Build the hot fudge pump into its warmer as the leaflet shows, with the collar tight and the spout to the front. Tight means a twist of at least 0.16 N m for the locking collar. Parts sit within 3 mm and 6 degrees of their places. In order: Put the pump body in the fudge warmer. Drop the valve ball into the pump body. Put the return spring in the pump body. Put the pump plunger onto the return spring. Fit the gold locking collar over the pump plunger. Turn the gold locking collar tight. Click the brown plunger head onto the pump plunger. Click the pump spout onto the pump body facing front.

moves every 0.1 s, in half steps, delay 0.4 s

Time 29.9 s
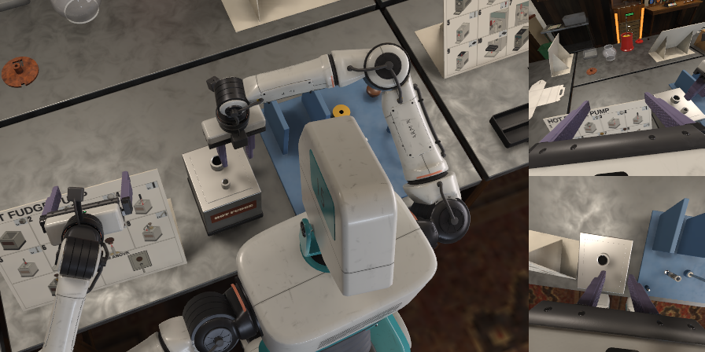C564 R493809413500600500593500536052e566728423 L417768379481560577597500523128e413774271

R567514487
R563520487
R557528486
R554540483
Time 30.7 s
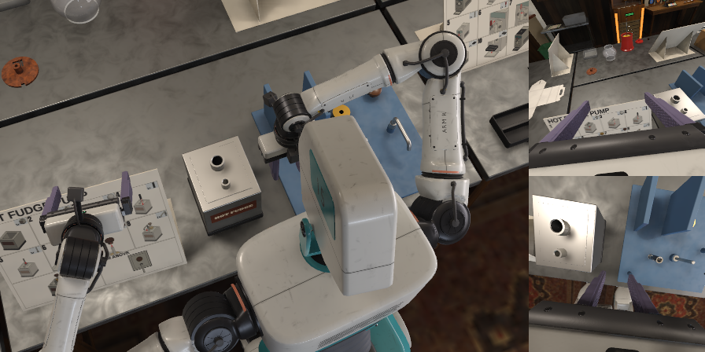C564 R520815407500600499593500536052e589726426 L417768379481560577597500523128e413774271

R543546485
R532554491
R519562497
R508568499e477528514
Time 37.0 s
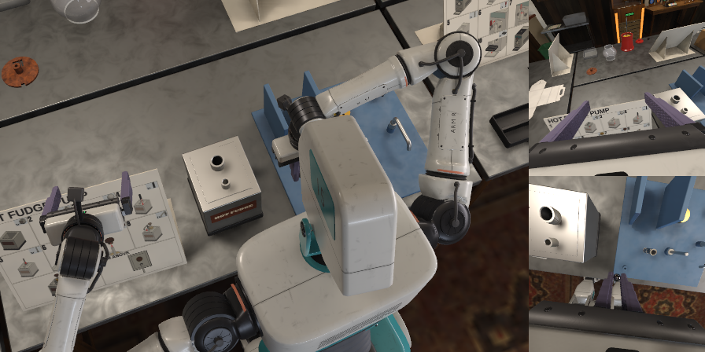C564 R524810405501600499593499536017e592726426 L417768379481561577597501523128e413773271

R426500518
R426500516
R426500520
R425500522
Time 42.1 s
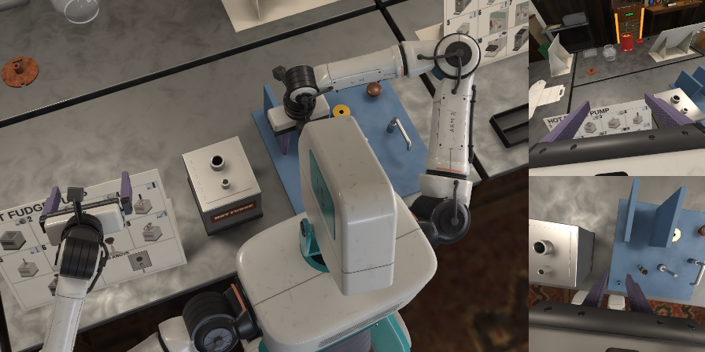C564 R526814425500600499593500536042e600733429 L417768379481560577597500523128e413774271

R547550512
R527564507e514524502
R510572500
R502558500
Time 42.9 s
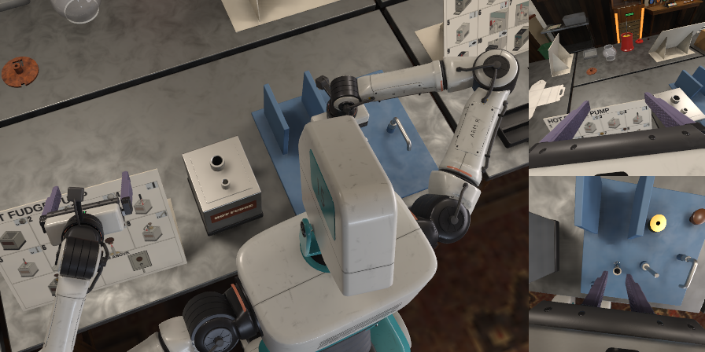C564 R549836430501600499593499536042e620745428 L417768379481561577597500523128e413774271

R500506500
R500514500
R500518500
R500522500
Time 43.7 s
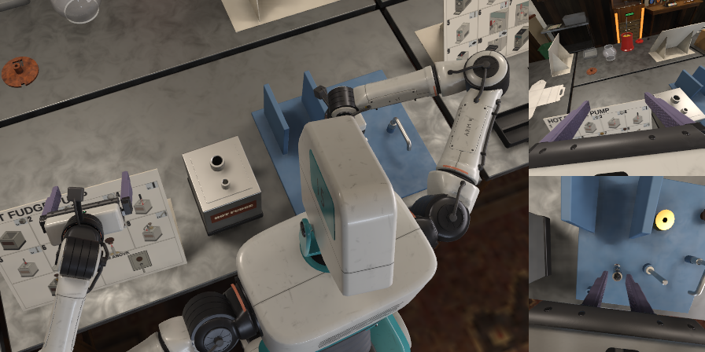C564 R549843430501600499593499536042e618748429 L417768379481561577597500523128e413774271

hold
R500502500
hold
hold
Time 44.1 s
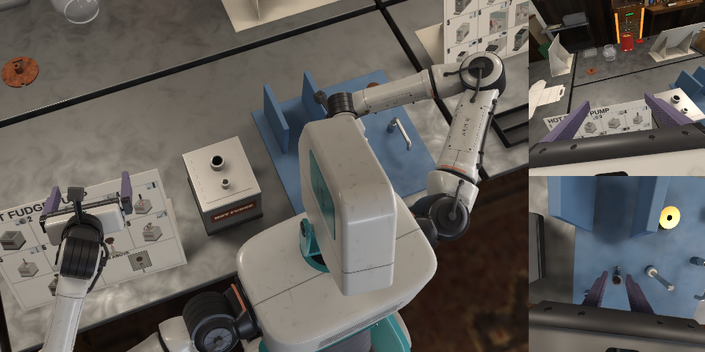C564 R549848431501600499593499536042e617750430 L417768379481561577597500523128e413774271

R500500500500500500495
hold
R500500500500500500495
hold
R500500500500500500495
hold
R500500500500500500495
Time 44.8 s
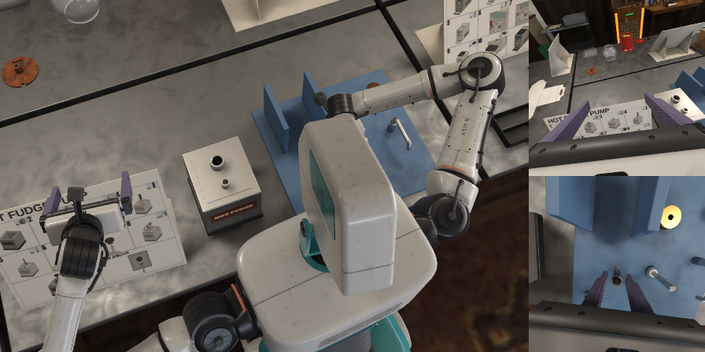C564 R549849430501600499593499536037e617751430 L417768379481561577597500523128e413774271

hold
R500500500500500500495
hold
R500500500500500500495
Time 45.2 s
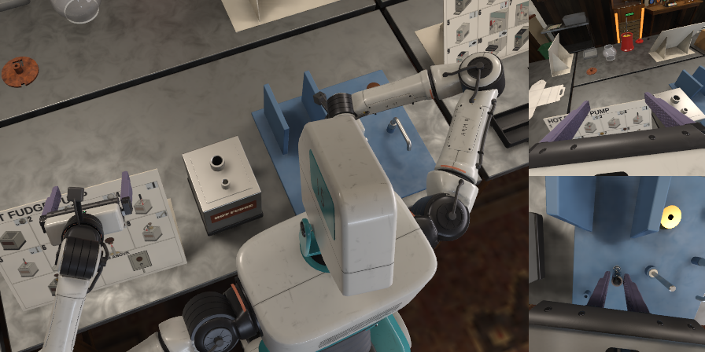C564 R549849430501600499593499536032e617751430 L417768379481561577597500523128e413774271

hold
R500500500500500500495
hold
R500500500500500500504
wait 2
R500492502e498490498
R500482502
R498472502
R498468502
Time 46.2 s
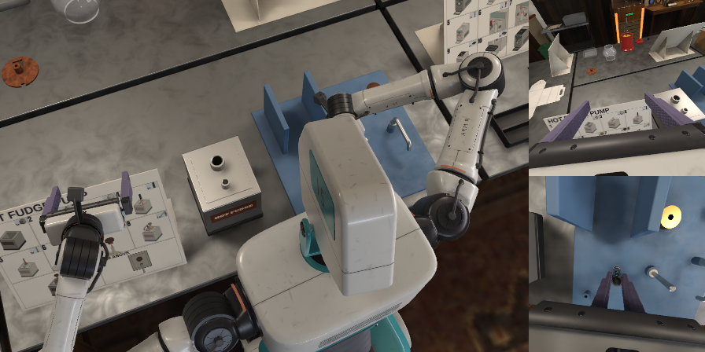C564 R549849430501600499593499536023e617751430 L417768379481561577597500523128e413774271

R498466500
R498464498
R500470498
R502480498
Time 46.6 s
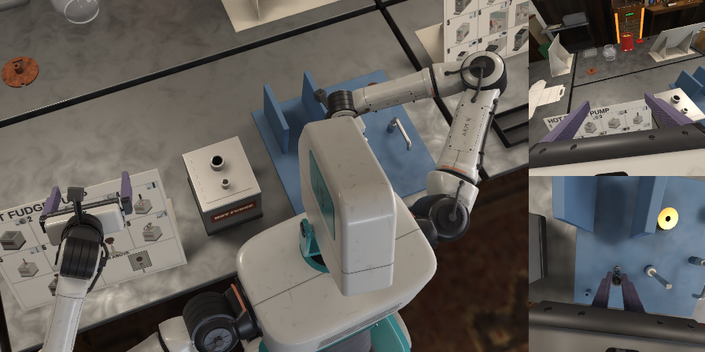C564 R549845431501600499593499536023e618748430 L417768379481561577597500523128e413774271

hold
R500498500
hold
hold
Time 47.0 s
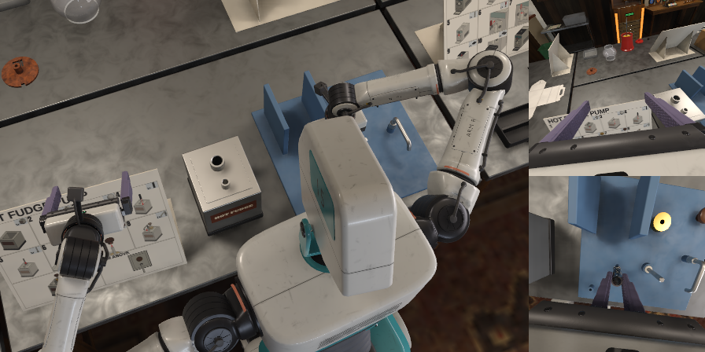C564 R549837430501600499593500536023e620745428 L417768379481560577597500523128e413774271

R500480500
R500458500
R492440499e502470490
R485428495
R475426492
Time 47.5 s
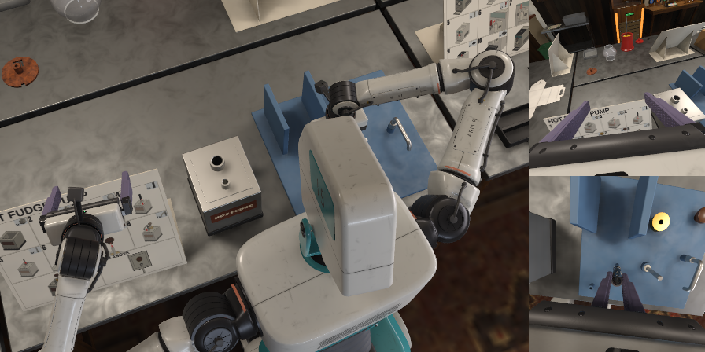C564 R549836430501600499593499536023e620745428 L417768379481561577597500523128e413774271

R468432488
R461436489
R457436491e462462497
R455436490
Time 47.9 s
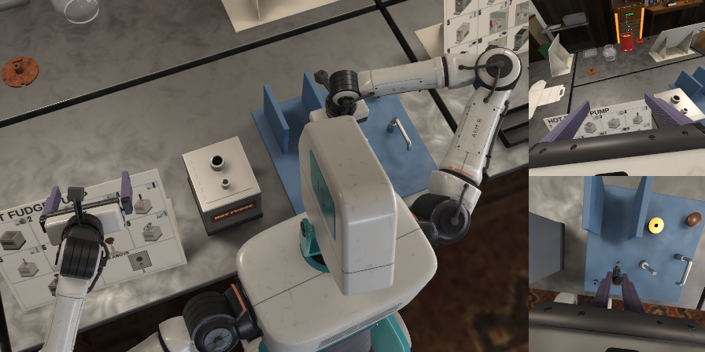C564 R547824430501600499593500536023e620740426 L417768379481561577597500523128e413774271

R451438490
R445444490
R441450490
R437466489e438474495
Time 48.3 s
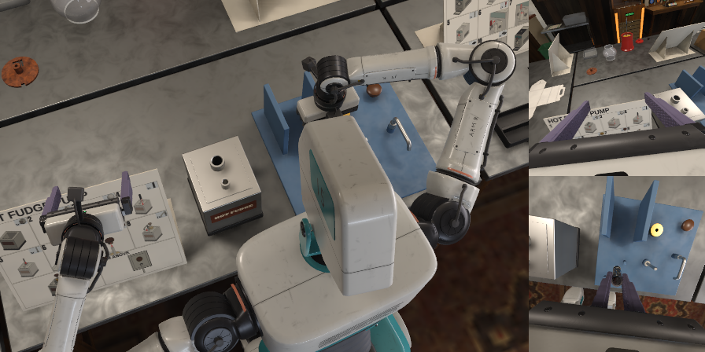C564 R539809427501600499593499536023e613732425 L417768379481561577597501523128e413773271

R431482490
R426492491
R422496491
R420498490e424496491
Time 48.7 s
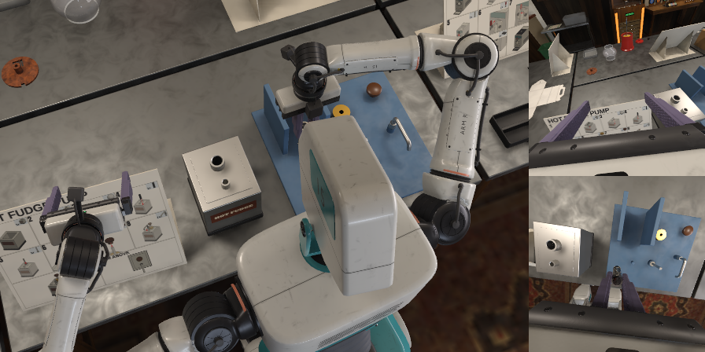C564 R527796425501600499593499536023e601726425 L417768379481561577597501523128e413773271

R421500488
R420498490
R418496492
R418496492
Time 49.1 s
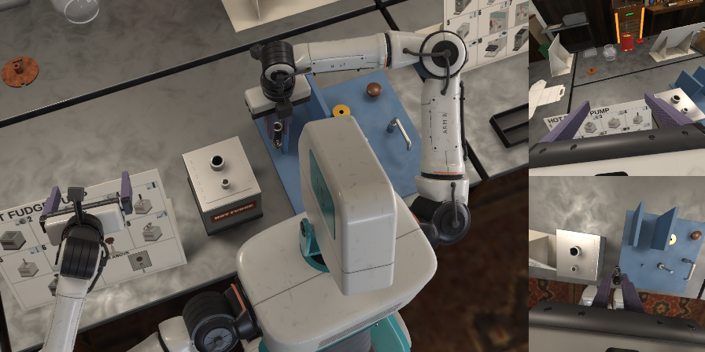C564 R508793422502600499593499536023e580723423 L417768379481561577597501523128e413773271

R420498490
R431510490e435512475
R446526493
R472534497
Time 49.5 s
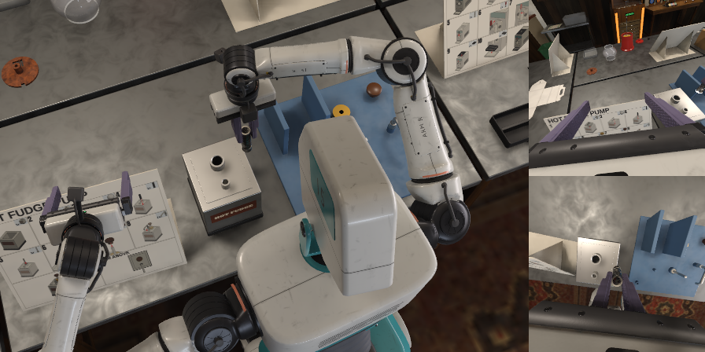C564 R492792420502600499593499536023e567724420 L417768379481561577597501523128e413773271

R494534501
R502520500
hold
hold
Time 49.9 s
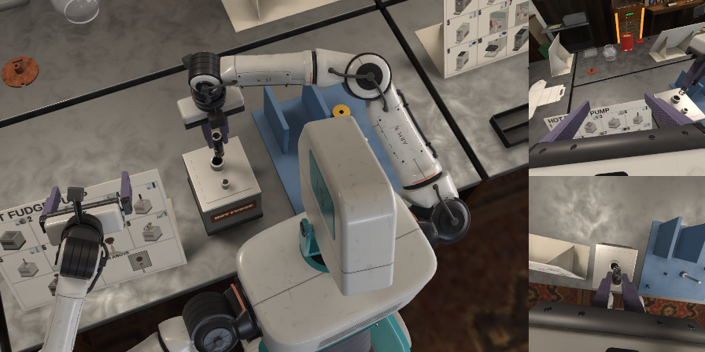C564 R477795417502600499593499536023e552728415 L417768379481561577597501523128e413773271

R500500500
hold
hold
hold
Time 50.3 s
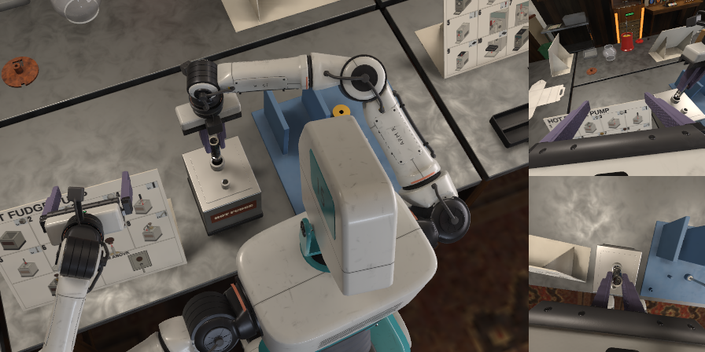C564 R476800417501600499593500536023e551730416 L417768379481561577597500523128e413773271

R500502500
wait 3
R500502498
R503506494
R501510496
R498510500
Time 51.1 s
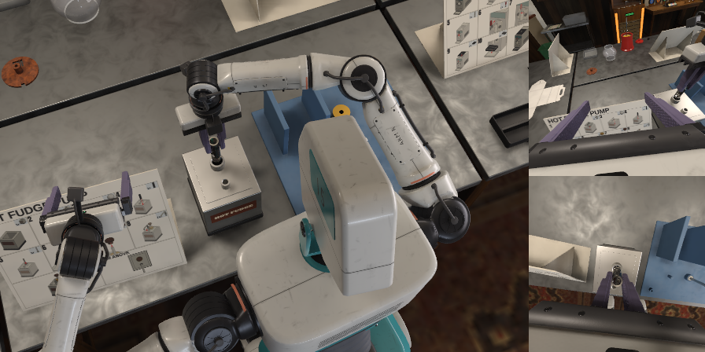C564 R476800417501600499593499536023e551730416 L417768379481561577597500523128e413774271

R498510500
R500510500
R500510500
R500510500
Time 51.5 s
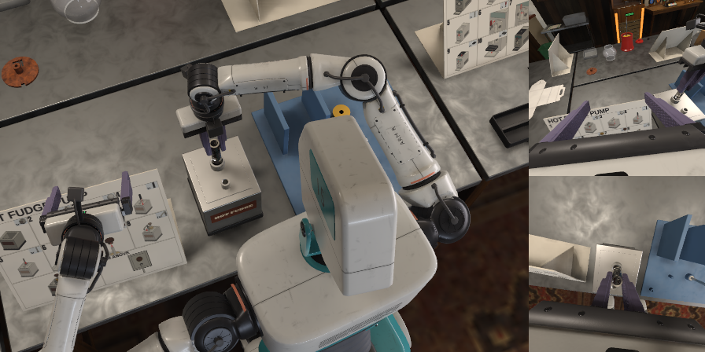C564 R476802417501600499593499536023e551730416 L417768379481561577597500523128e413774271

hold
hold
hold
R500506500
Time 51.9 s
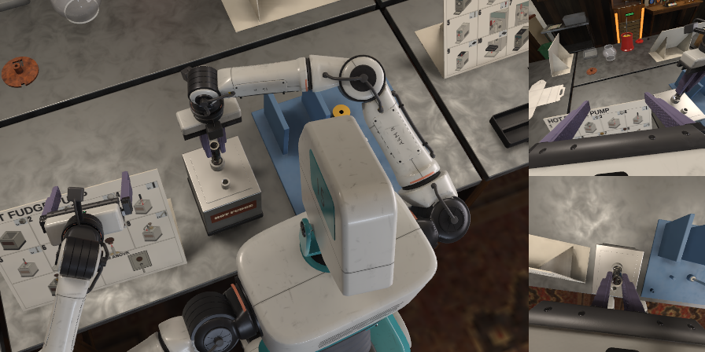C564 R476804417501600499593500536023e551731417 L417768379481561577597500523128e413774271

R498514500
R498522500
R500524500
R500526498
R500526498
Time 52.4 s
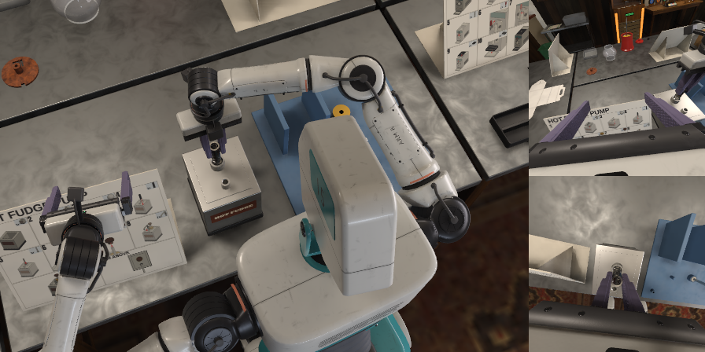C564 R476805416501600499593499536023e551732417 L417768379481561577597500523128e413773271

R500524498
R500524500
R500520500
R502514500
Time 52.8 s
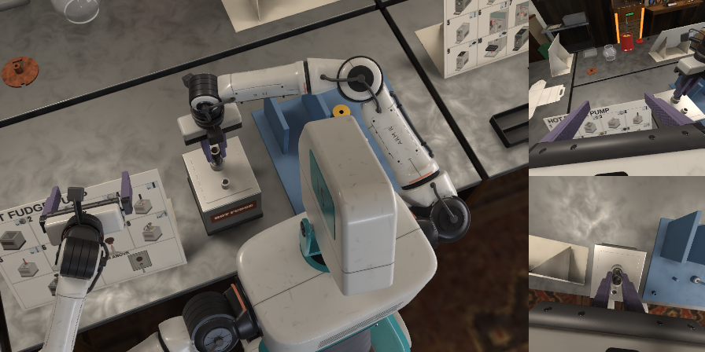C564 R476811416501600499593499536023e550734418 L417768379481561577597500523128e413774271

hold
hold
R500500500
hold
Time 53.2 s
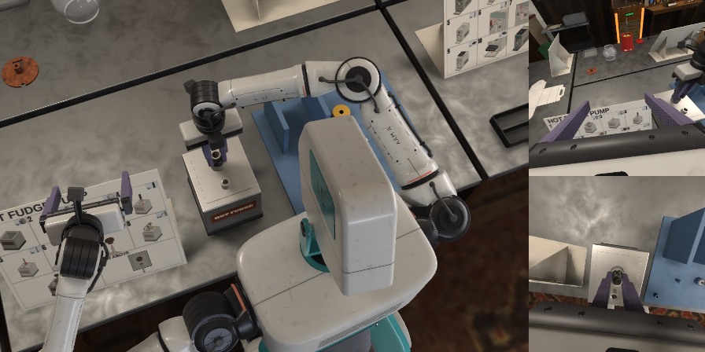C564 R476815416501600499593499536023e550736419 L417768379481561577597500523128e413774271

R500500500500500500515
R500500500500500500511
hold
hold
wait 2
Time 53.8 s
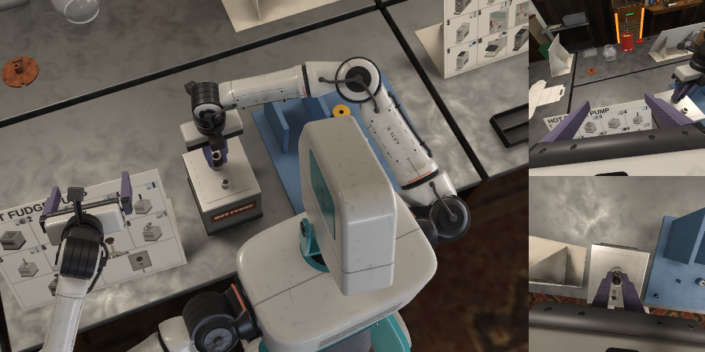C564 R477816416501600499593500536024e550736419 L417768379481561577597500523128e413774271

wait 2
R502480500e503484494
R508462501
R527464507
R549476510
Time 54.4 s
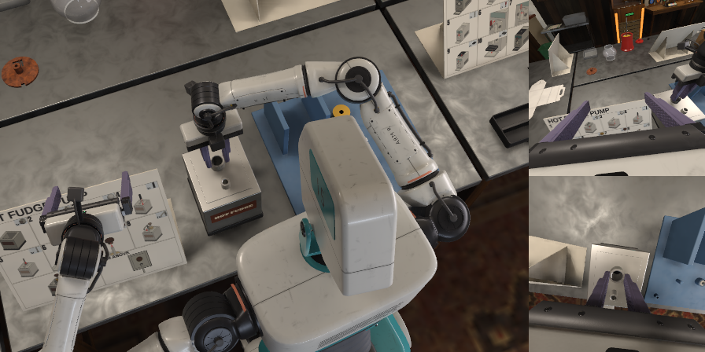C564 R477816416501600499593500536034e550736419 L417768379481561577597500523128e413774271

R569488512
R581498514
R582500516e578484518
R582500518
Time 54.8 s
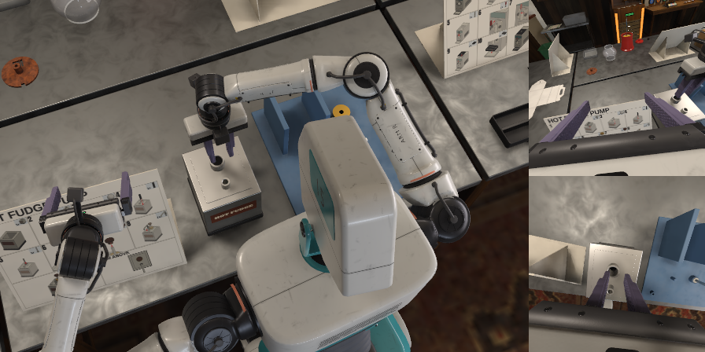C564 R483809418501600499593500536034e557731420 L417768379481561577597500523128e413773271

R582500516
R584502517
R584504517
R585504515e579500500
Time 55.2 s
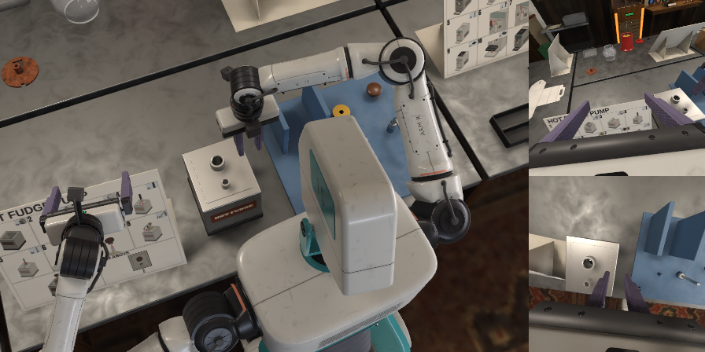C564 R498809421500600500593500536034e570728424 L417768379481561577597500523128e413774271

R582506516
R578508518
R578514520
R577516523e571516490
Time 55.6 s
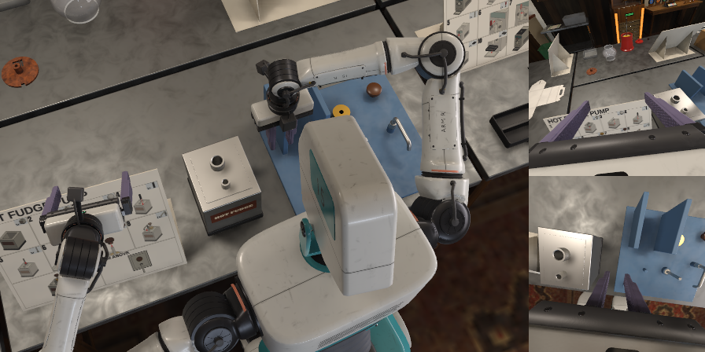C564 R517809425500600499593500536034e589728427 L417768379481560577597500523128e413774271

R577514525
R577512525
R579516526
R581518526e567528475
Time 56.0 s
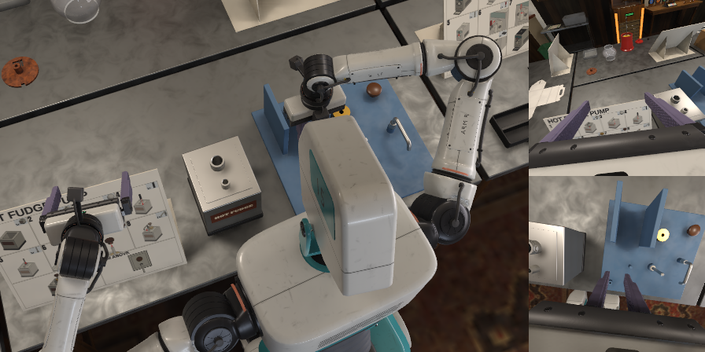C564 R535812430500600499593500536034e607731426 L417768379481560577597500523128e413774271

R579516526
R575516523
R570526520
R558536516
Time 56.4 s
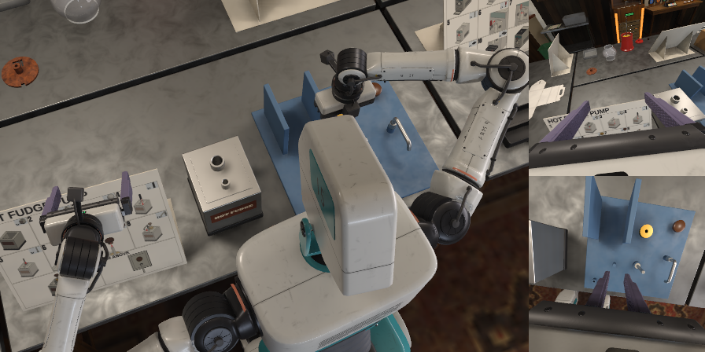C564 R555816436500600499593500536034e628738421 L417768379481561577597500523128e413774271

R535556508
R511570504
R502560502
R500542500
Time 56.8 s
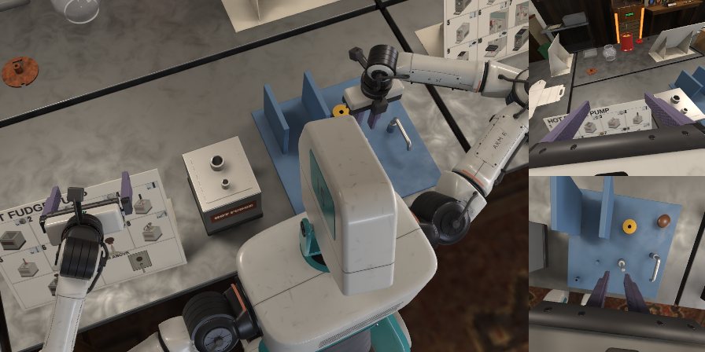C564 R568820441500600499593500536034e638745417 L417768379481560577597500523128e413774271

R500522500
hold
hold
hold
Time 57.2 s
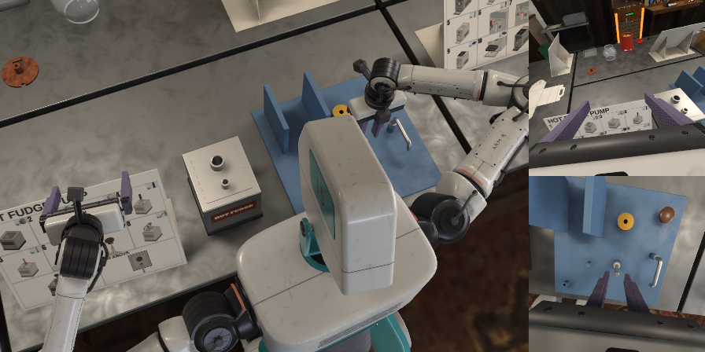C564 R571833442501600499593500536034e640751416 L417768379481561577597500523128e413773271

hold
R500506500
R498514502
R500522500e499518504
R500526500
R500526502
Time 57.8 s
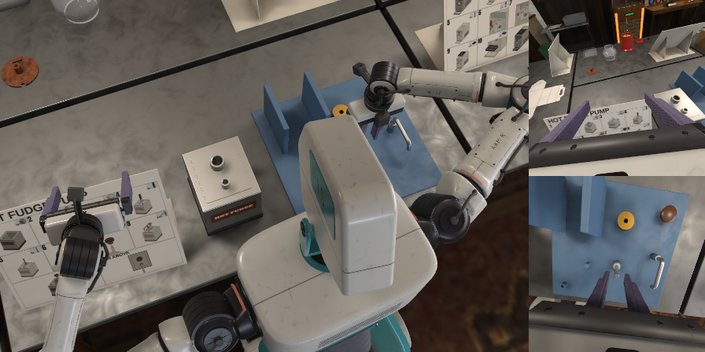C564 R571835442501600499593499536034e640752417 L417768379481561577597500523128e413773271

R499524504
R500520502
R500516500
R498508500
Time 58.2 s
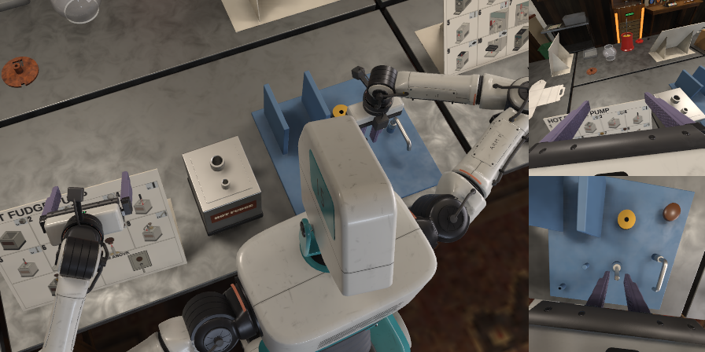C564 R571840442501600499593499536034e640755418 L417768379481561577597501523128e413774271

hold
hold
hold
R500500500500500500466
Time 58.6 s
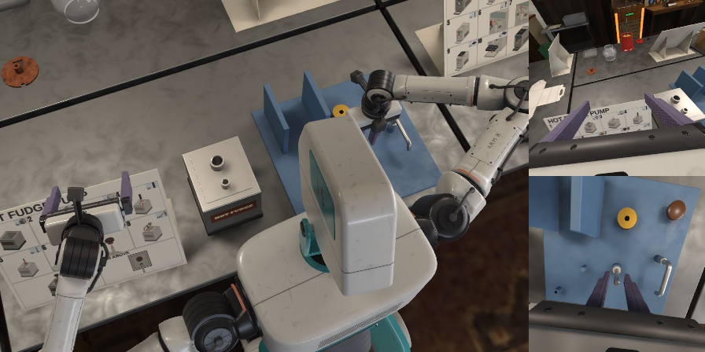C564 R571844442501600499593500536034e639756419 L417768379481561577597501523128e413774271

hold
hold
hold
hold
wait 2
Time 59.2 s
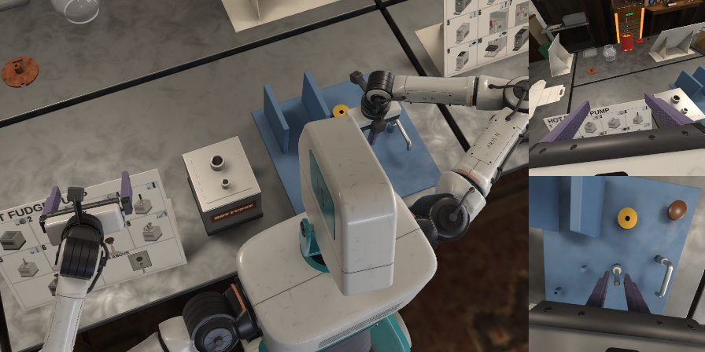C564 R571844442501600499593500536017e639756419 L417768379481561577597500523128e413774271

hold
R500490498
R501478496
R500468498
R498466498
R498472498
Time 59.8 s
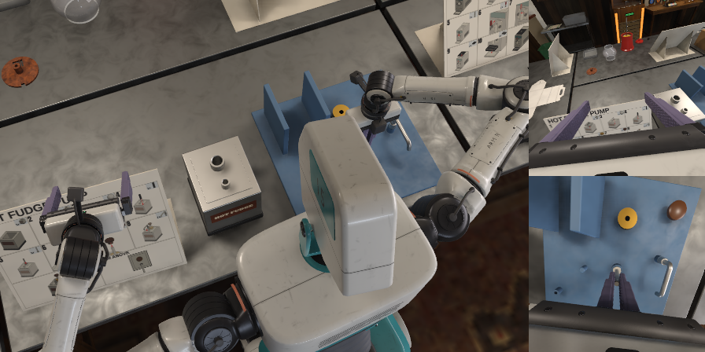C564 R571844442501600499593499536011e639756419 L417768379481561577597500523128e413774271

R500480500
R500490500
hold
hold
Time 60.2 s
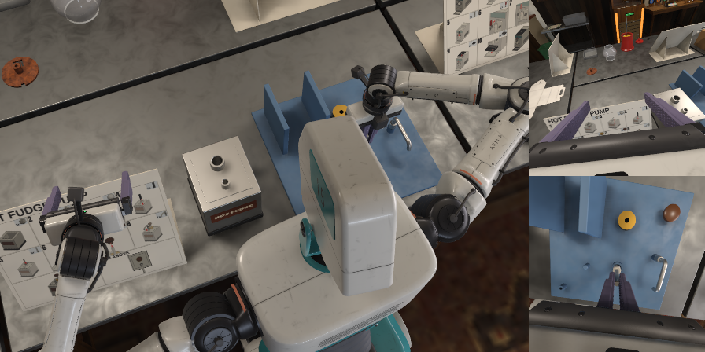C564 R571837442501600499593500536011e640754417 L417768379481561577597500523128e413774271

R500478502
R500456502
R498440500
R494428497
